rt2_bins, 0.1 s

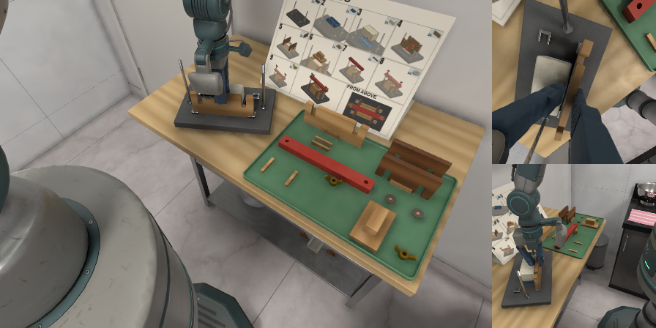R 562 53 891, -2 0 -100, -96 -28 2, 18. Camera 47 -293 1412, 53 29 -80, 43 -90 -5

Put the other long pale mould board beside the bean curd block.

0 127 128 131 128 128 128 195
